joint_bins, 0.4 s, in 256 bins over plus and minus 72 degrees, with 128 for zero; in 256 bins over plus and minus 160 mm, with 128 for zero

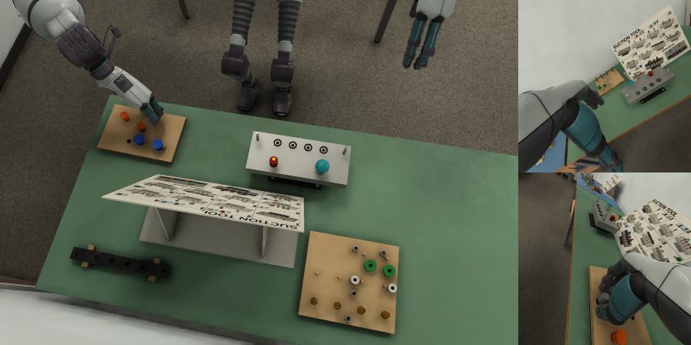R joints 119 70 -83 121 96 -55 -13, 640 -222 847, 0 0 -100, 49 87 0, 29, tips 21 33 153, 34 83 154, 9 83 154. L joints 36 81 47 132 91 -102 36, 481 444 1109, 0 0 -100, -100 0 0, 119, tips 21 14 152, 30 -130 154, 6 -130 154. Torso joints 276. Base. Camera 1112 233 1772, -35 -10 -93, -19 98 -3

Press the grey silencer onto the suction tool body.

128 128 128 128 128 128 128 42 128 133 128 128 124 128 128 123 128 128 128 128 128 128 128 128 255 128 128 128 128 128 128 128 128 128 128 128 128 128
